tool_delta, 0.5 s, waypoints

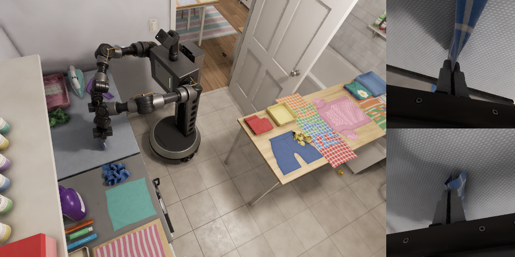R -554 1290 936, -19 98 -8, 91 21 37, 3. L -475 1290 740, -20 98 -8, 91 21 37, 2. Base. Camera 2238, 8 83 56, 100 -9 0

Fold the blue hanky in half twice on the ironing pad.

R501508508504500500501 L499507508504500500501 B500500500
